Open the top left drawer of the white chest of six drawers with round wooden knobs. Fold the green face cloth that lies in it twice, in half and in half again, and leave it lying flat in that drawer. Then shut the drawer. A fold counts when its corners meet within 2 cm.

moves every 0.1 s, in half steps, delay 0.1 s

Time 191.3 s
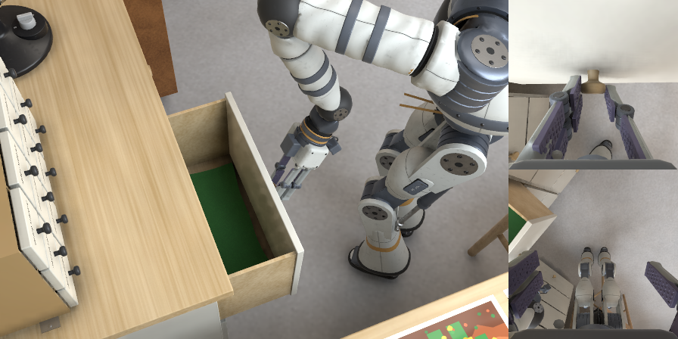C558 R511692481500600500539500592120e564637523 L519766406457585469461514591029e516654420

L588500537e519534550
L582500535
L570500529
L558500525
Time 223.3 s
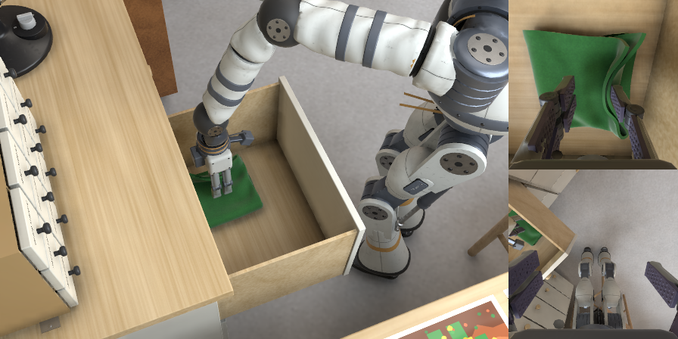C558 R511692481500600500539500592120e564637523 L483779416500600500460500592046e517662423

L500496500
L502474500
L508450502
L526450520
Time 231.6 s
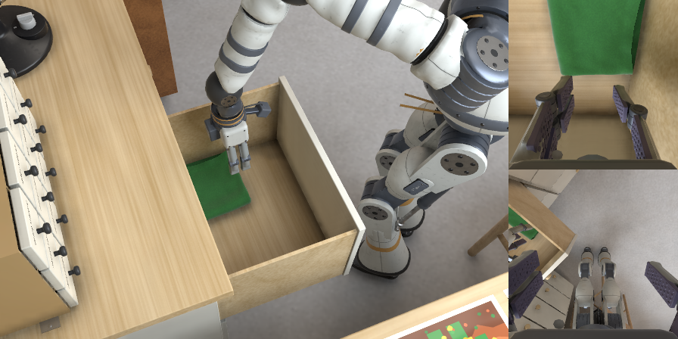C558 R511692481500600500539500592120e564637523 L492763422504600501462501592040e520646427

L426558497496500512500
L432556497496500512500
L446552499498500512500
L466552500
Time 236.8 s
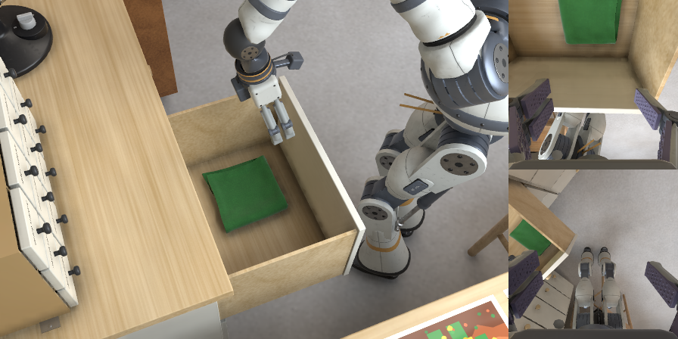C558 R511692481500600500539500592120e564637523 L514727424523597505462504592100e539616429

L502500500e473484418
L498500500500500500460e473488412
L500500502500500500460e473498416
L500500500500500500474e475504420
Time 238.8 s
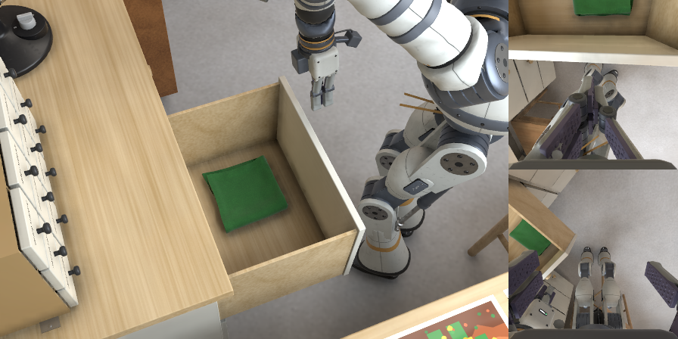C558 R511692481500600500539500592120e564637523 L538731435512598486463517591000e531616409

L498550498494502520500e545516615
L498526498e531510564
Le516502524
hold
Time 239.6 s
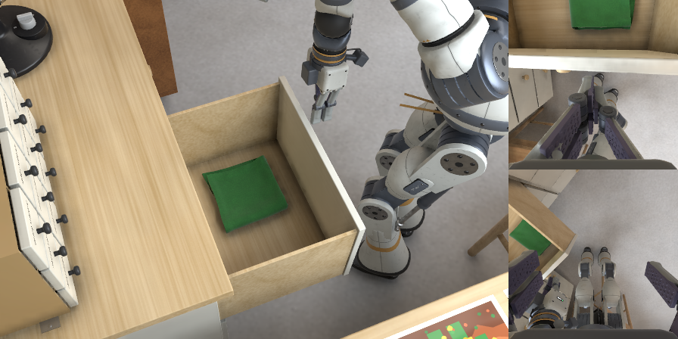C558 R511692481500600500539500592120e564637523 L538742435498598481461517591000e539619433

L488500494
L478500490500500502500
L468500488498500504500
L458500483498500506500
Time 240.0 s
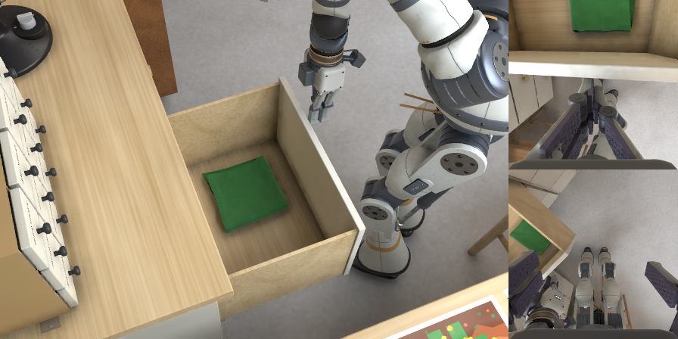C558 R511692481500600500539500592120e564637523 L536742434498598481461517591000e538619431

L448498479498502508500e488502484
L438498475498502510500e488502482
L430500471498500512500e488502484
L422498469498500514500e488504484
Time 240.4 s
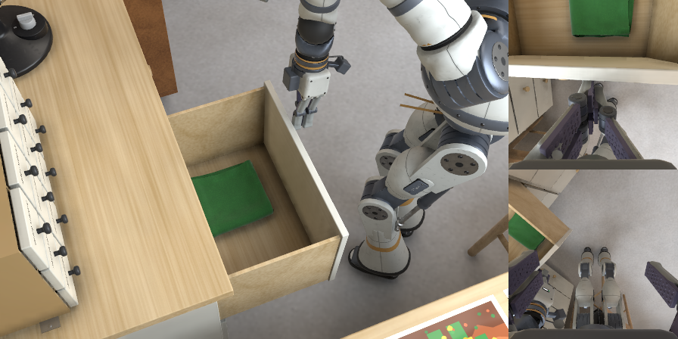C558 R511692481500600500539500592120e564637523 L526742430493598479461517591000e535620428

L418500465496502514500e484510486
L414500465496502514500e484510486
L412498463498502514500e486508486
L412498463498502514500e484512486
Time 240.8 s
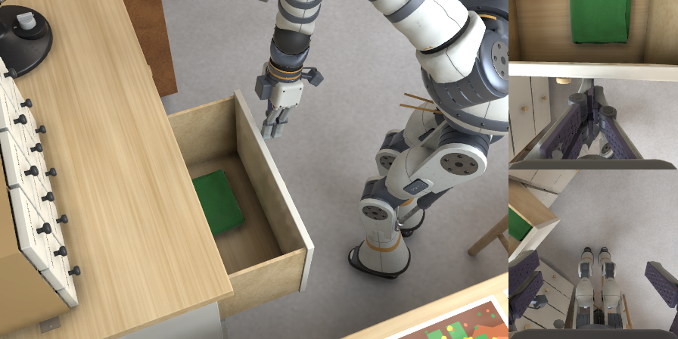C558 R511692481500600500539500592120e564637523 L510742423485596477460515591000e532621424

L412498463496502514500e482516486
L414500465496500514500e482518486
L418498467498500514500e484516488
L426498471498502514500e484518488
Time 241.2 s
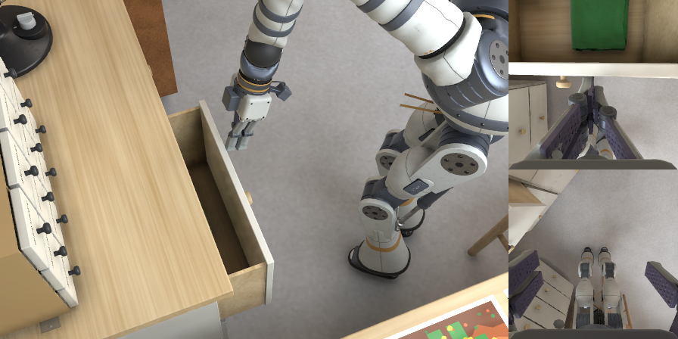C558 R511692481500600500539500592120e564637523 L492742416476594476460513591000e527624420

L436502473498502512500e484518490
L442498477498502510500e488514490
L452498481500500508500
L464498486500500506500
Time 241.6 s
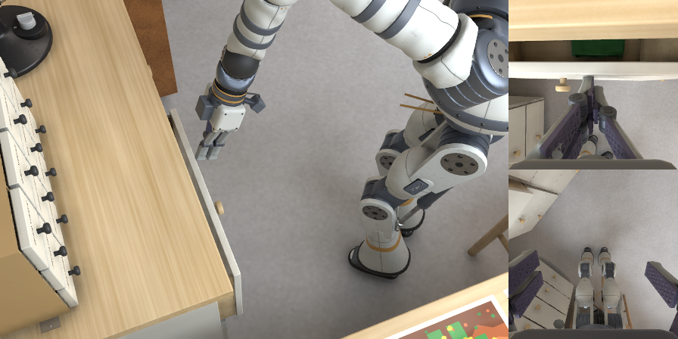C558 R511692481500600500539500592120e564637523 L479742410468591475460511591000e524628416

L474500490
L480500494498500504500
L486500496
L490500496
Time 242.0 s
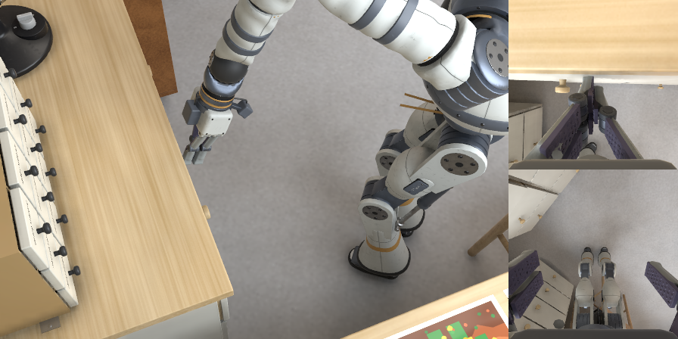C558 R511692481500600500539500592120e564637523 L473742408466590474459511591000e523630415

L494500498
hold
hold
L526492512
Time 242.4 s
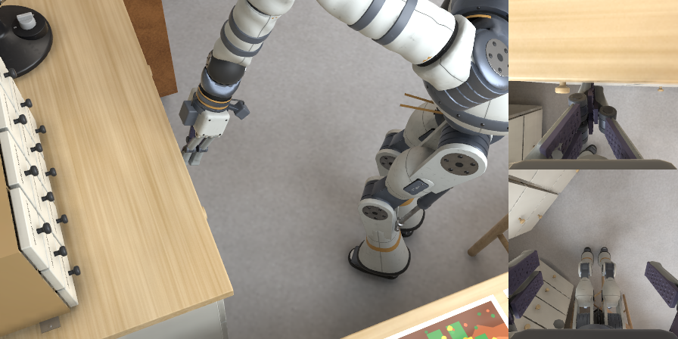C558 R511692481500600500539500592120e564637523 L472742407465590474459511591000e522630414

L554482523500502502540
L572466531500500502540
L578454531500500500540e557446541
L576446529500500498540
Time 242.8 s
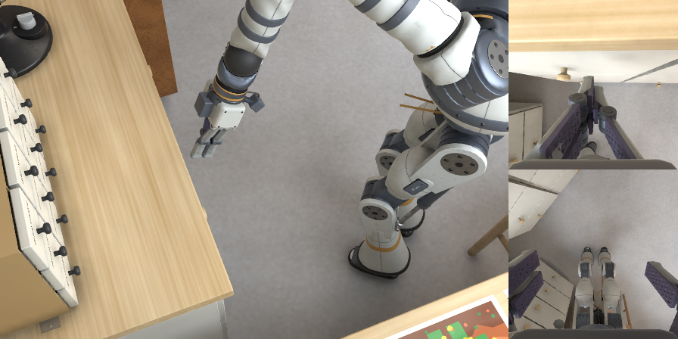C558 R511692481500600500539500592120e564637523 L480738411464590474460510591000e529625424

L572444525500500498540
L560452521500498498540
L544464517500498498540
L524482508500500498540
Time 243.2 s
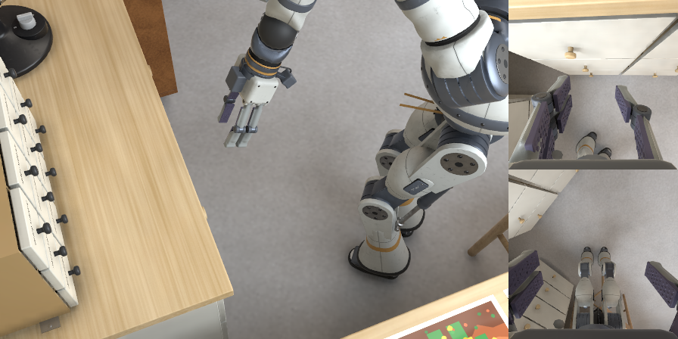C558 R511692481500600500539500592120e564637523 L494727417463590474460510591065e541613427

L510494502500500498532
hold
hold
hold
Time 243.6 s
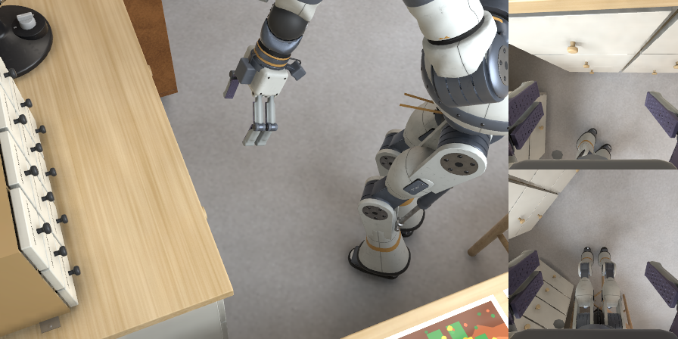C558 R511692481500600500539500592120e564637523 L497724418464590474460510591120e543610426

hold
hold
hold
hold
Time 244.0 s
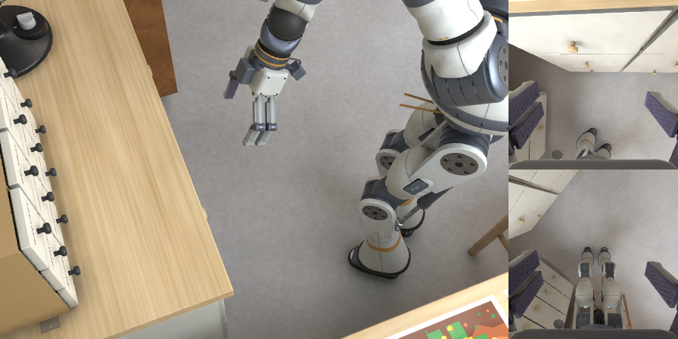C558 R511692481500600500539500592120e564637523 L497724418464590475460510591120e543610425

hold
hold
hold
hold
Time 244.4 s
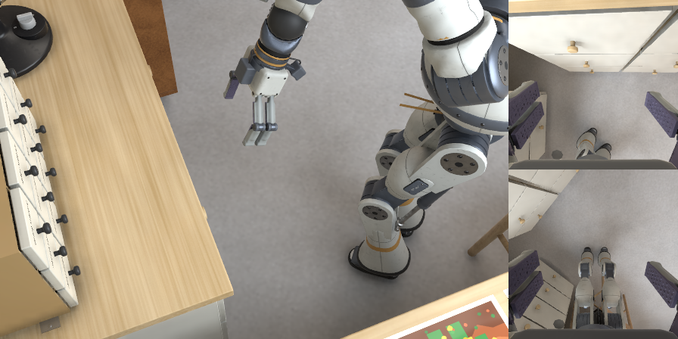C558 R511692481500600500539500592120e564637523 L497724418464590474460510591120e543610425

done
